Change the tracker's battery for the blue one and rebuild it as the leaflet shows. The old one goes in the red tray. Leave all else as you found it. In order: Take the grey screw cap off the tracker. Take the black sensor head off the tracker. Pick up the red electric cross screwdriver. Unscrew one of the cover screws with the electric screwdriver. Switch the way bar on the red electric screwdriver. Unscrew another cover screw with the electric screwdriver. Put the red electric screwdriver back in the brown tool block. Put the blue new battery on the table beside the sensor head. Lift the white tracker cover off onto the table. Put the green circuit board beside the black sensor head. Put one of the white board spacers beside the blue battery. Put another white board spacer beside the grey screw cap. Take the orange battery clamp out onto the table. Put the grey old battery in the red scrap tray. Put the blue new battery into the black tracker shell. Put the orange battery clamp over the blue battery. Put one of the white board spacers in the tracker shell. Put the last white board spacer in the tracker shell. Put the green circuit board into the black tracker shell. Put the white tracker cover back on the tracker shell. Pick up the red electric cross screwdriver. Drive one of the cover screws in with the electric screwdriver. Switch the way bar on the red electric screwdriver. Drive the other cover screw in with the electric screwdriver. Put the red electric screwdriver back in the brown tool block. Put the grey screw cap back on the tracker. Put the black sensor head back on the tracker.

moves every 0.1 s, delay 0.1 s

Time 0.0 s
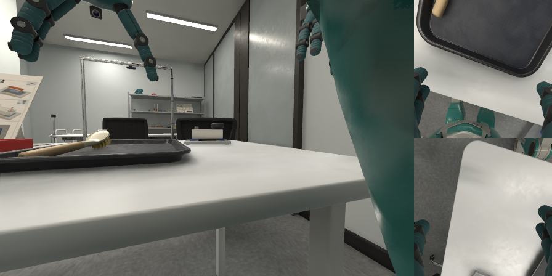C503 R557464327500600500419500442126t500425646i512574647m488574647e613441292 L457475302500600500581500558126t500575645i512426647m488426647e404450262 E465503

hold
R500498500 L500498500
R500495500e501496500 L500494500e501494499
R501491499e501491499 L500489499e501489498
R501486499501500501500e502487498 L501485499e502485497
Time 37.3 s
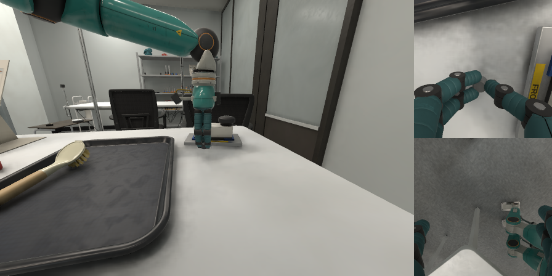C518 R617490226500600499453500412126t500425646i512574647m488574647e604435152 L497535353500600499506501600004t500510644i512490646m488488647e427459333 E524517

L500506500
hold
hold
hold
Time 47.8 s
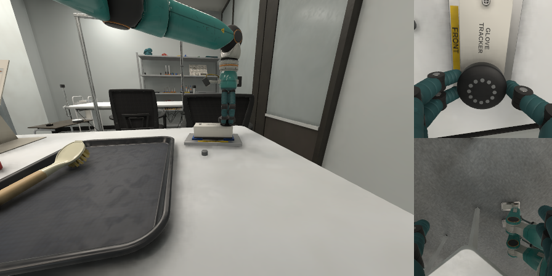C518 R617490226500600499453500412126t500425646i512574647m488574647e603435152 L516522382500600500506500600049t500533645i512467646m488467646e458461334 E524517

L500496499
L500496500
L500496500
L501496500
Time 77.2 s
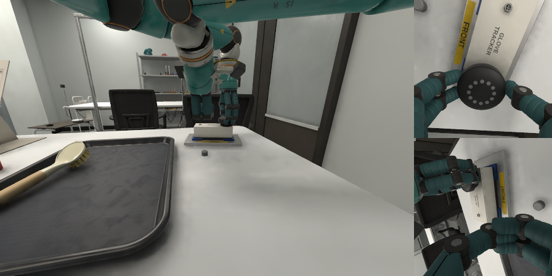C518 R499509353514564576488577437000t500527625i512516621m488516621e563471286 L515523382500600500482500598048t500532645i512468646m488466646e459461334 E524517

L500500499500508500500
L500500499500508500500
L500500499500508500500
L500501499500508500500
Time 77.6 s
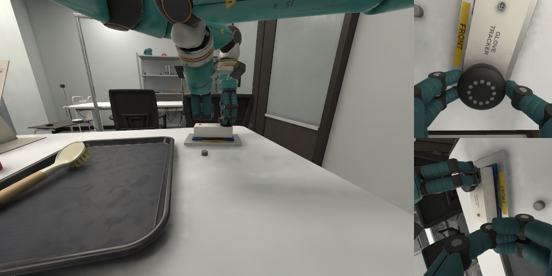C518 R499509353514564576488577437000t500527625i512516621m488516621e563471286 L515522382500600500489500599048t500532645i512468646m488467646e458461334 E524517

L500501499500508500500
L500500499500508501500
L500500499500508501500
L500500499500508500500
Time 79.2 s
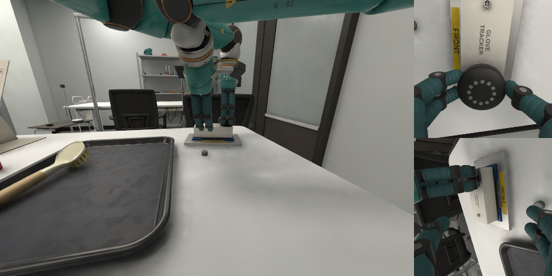C518 R499509353514564576488577437115t500437650i512569648m488569648e563471286 L515522382499600500505500600048t500532645i512469646m488467646e458461334 E524517

hold
Rt500499498i500496500m500496500
R500500501t500508499i500491500m500491500
R500501504t500506502i500495502m500495502
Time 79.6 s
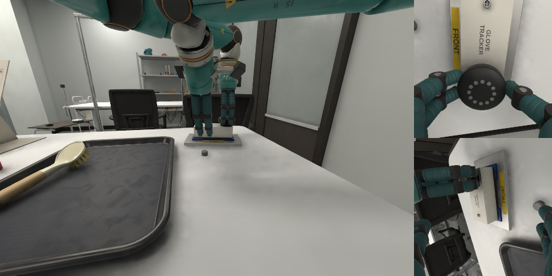C518 R499509353514564576488577437125t500428646i512571647m488571647e563471286 L515522382499600500505500600048t500532645i512469646m488467646e458461334 E524517

R501502507t500500499i500500499m500500499
R501503509t500506499i500493499m500493499
R501504511t500508499
R500505512t500509499i500490499m500490499
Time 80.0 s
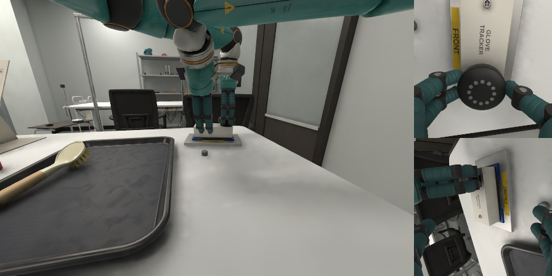C518 R500510356514564576488577437111t500435646i512563647m488563647e562472286 L515522382499600500505500600048t500532645i512469646m488467646e458461334 E524517

R501506512t500507500i500489500m500489500
R502506512t500506500i500488500m500488500
R502506513t500505500i500488500m500488500
R501505513t500499500i500496500m500496500
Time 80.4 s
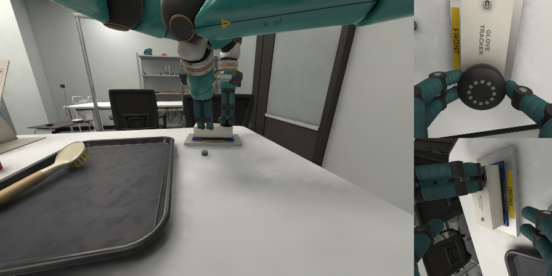C518 R500512362514564576488577437089t500444646i512550647m488550647e560473287 L515522382499600500505500600048t500532645i512469646m488467646e458461334 E524517

R501505512t500500499i500495500m500495500
R501505512t500502500i500495500m500495500
R501505512t500506500
R501504512t500507500i500495500m500495500
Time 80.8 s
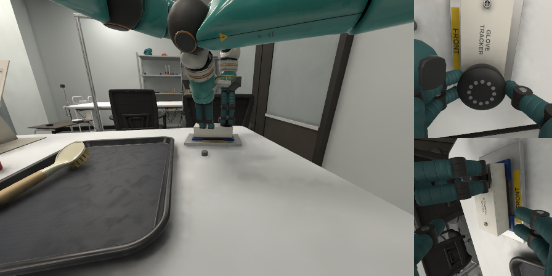C518 R501515367514564576488577437080t500446646i512544647m488544647e558474287 L515522382499600500505500600048t500532645i512469646m488467646e458461334 E524517

R501504512t500507500i500495500m500495500
R501505512i500495500m500495500
R501506512t500504500i500495500m500495500
R502506511t500504500i500495500m500495500
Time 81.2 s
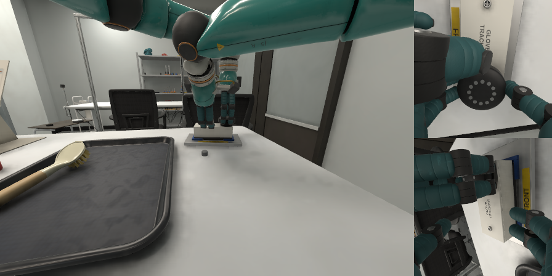C518 R501517373514564576488577437068t500453646i512538647m488538647e555475287 L515522382499600500505500600048t500532645i512469646m488467646e458461334 E524517

R501505511t500504500i500495500m500495500
R501505510t500505500i500495500m500495500
R501505509t500505500i500495500m500495500
R500505507t500505500i500495500m500495500
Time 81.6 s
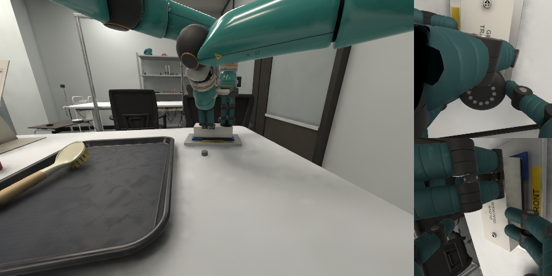C518 R502519377514564576488577437057t500458646i512533647m488532647e552476287 L515522382499600500505500600048t500532645i512469646m488467646e458461334 E524517

R500504505t500505500i500495500m500495500
R501503504t500505500i500495500m500495500
Rt500505500i500495500m500495500
Rt500505499i500496500m500496500
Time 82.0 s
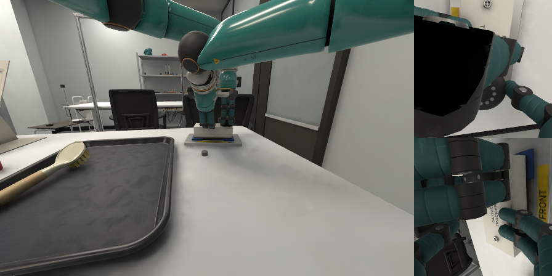C518 R502521380514564576488577437044t500464646i512525646m488525646e550477287 L515522382499600500505500600048t500532645i512469646m488467646e458461334 E524517

Rt500506499i500496500m500496500
Rt500505500i500496500m500496500
Rt500504500i500496500m500496500
Rt500504500i500496500m500496500
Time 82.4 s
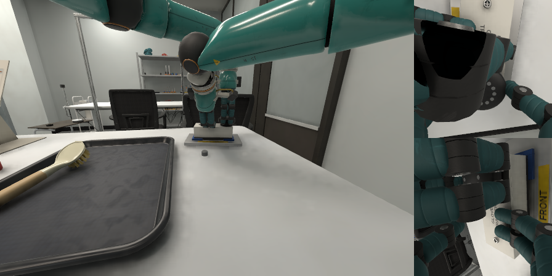C518 R502521379514564576488577437033t500471645i512521646m488520646e550477286 L515522382499600500505500600048t500532645i512469646m488467646e458461334 E524517

Rt500505500i500496500m500496500
Ri500496500m500496500
Rt500504500i500496500m500496500
Rt500504500i500496500m500496500
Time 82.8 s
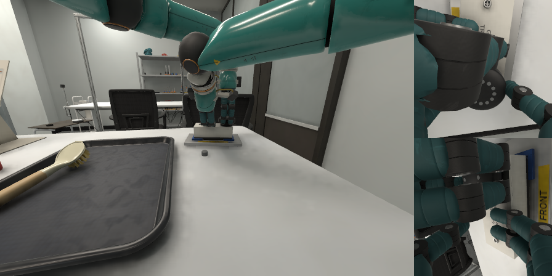C518 R502521379514564576488577437021t500476645i512515646m488515646e550477286 L515522382499600500505500600048t500532645i512469646m488467646e458461334 E524517

Rt500504500i500496500m500496500
Rt500504500i500496500m500496500
Rt500504500i500496500m500496500
Rt500504500i500495500m500496500
Rt500504500i500495500m500495500
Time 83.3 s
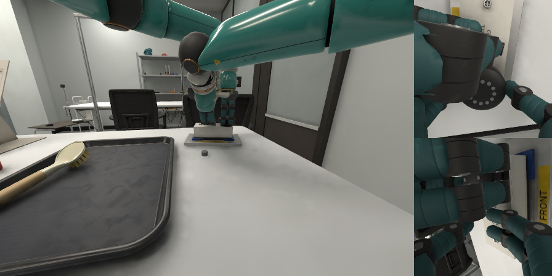C518 R502521379514564576488577437012t500481645i512510646m488510646e550477286 L515522382499600500505500600048t500532645i512469646m488467646e458461334 E524517

Rt500504500i500495500m500495500
Rt500504500i500496500m500496500
Rt500504500m500497500
Rt500504500
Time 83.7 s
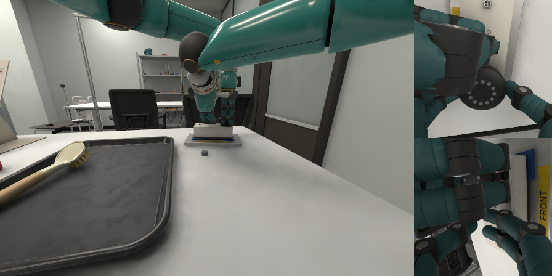C518 R502521379514564576488577437002t500486645i512505647m488505647e550477286 L515522382499600500505500600048t500532645i512469646m488467646e458461334 E524517

Rt500504500
Rt500505500
Rt500505500
Rt500504500
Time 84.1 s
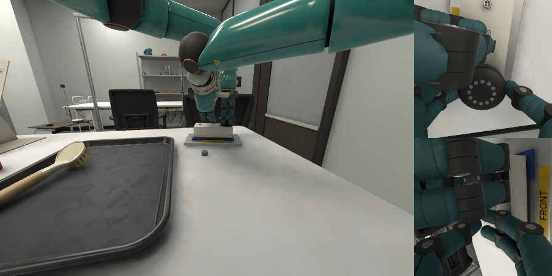C518 R502521379514564576488577437000t500491645i512504646m488504647e550477286 L515522382499600500505500600048t500532645i512469646m488467646e458461334 E524517

Rt500506497i500494498m500494498
Rt500515491i500487493m500487493
Rt500523485i500480489m500481489
R500501500t500524484i500480488m500480488
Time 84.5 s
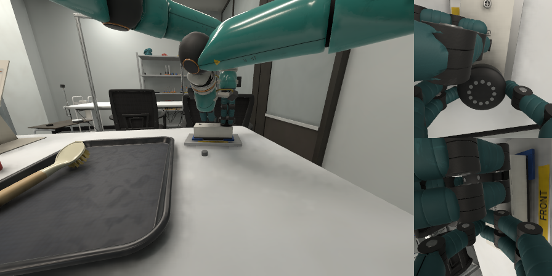C518 R502521379514564576488577437000t500496644i512501645m488501645e550477286 L515522382499600500505500600048t500532645i512469646m488467646e458461334 E524517

R500505500
R500509500t500521486i500482490m500482490
R500511499
R500512499
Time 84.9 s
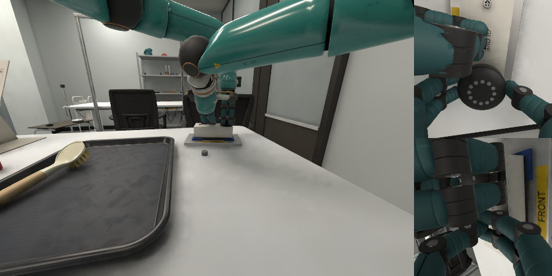C518 R502523380514564576488577437000t500498642i512500645m488500644e550479286 L515522382499600500505500600048t500532645i512469646m488467646e458461334 E524517

R500511500i500483490
R500512500
R500512501499500500500
Rm500489492 L501501500499500500500
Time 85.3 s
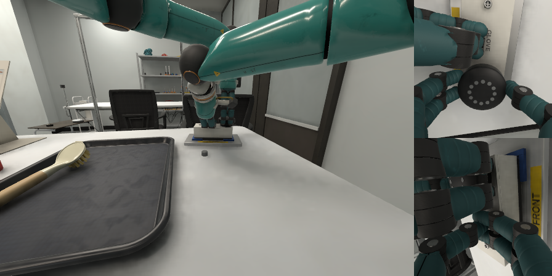C517 R503522377513564576488577437000t500499642i512494642m488494642e551476285 L516519380499600501505500600048t500533645i512469646m488467646e459458332 E524517

R500510502i500489493
Rm500490493
hold
R500510502t500519488
R500511502
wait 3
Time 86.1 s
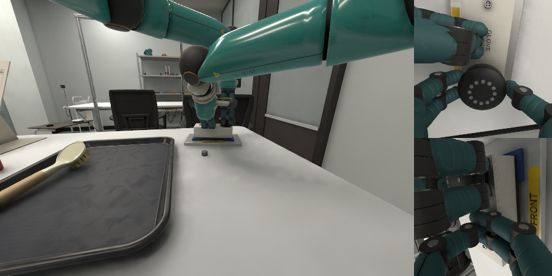C517 R503523377514564575488577437000t500500641i512492641m488492641e551477285 L516519381499600500504500600048t500533645i512469646m488467646e460458332 E524517

hold
hold
hold
Ri500491494
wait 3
L501500500
hold
L501499500
hold
L501498500
L501497500
Rt500518489m500492495
Rt500517489i500492495 L502496500
Rt500516491i500493496m500494496
Rt500514492i500495497m500495497 L501497501
Rt500513493i500496497m500496497 L499500502
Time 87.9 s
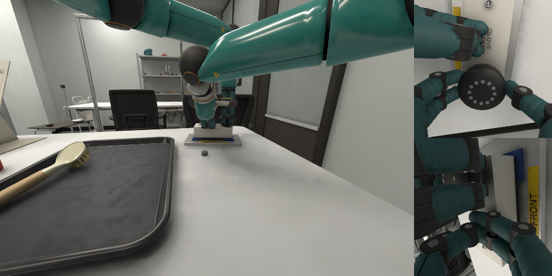C517 R503523377513564576488577437000t500500641i512492641m488492641e551477285 L516518380499600500505500600048t500533645i512469646m488467646e460458332 E524517

Rt500510495i500498499m500499499 L500500502
R501511502t500509495i500499499 L500500502
Rt500510495i500498499 L500500502
Ri500498498 L500500501
